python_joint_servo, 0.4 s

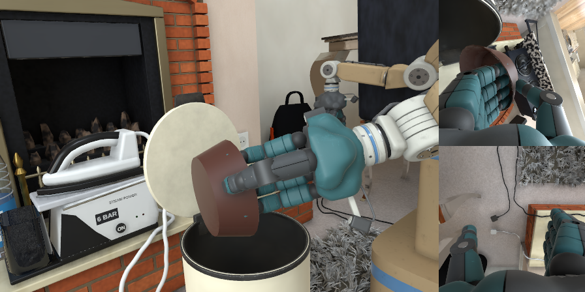R joints 50 15 68 15 -100 -81, 661 -242 153, 0 0 -100, 0 100 0, 156, tips 0 -96 181, 43 93 184, 14 93 184, -14 93 184, -43 93 184. L joints -50 46 121 -65 -55 17, 231 632 273, 65 71 -27, -61 70 37, 11, tips 0 20 179, 43 -17 182, 14 -17 182, -14 -17 182, -43 -17 182. Torso joints 139. Camera -122 925 443, 79 -57 -23, -60 -80 -7
right.servo_j([0.879, 0.260, 1.191, 0.258, -1.752, -1.411])
right.gripper.move(0.156)
right.move_thumb(0.000, -0.096, 0.181)
right.move_index(0.043, 0.093, 0.184)
right.move_middle(0.014, 0.093, 0.184)
right.move_ring(-0.014, 0.093, 0.184)
right.move_little(-0.043, 0.093, 0.184)
left.servo_j([-0.869, 0.799, 2.119, -1.142, -0.966, 0.299])
left.gripper.move(0.011)
left.move_thumb(0.000, 0.020, 0.179)
left.move_index(0.043, -0.017, 0.182)
left.move_middle(0.014, -0.017, 0.182)
left.move_ring(-0.014, -0.017, 0.182)
left.move_little(-0.043, -0.017, 0.182)
torso.move(0.139)

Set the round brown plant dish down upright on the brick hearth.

right.servo_j([0.878, 0.261, 1.193, 0.259, -1.753, -1.411])
left.servo_j([-0.969, 1.204, 2.226, -0.658, -0.977, 0.691])
left.gripper.move(0.000)
left.move_thumb(0.000, -0.001, 0.170)
left.move_index(0.043, -0.005, 0.178)
left.move_middle(0.014, -0.008, 0.179)
left.move_ring(-0.014, -0.008, 0.179)
left.move_little(-0.043, -0.004, 0.176)
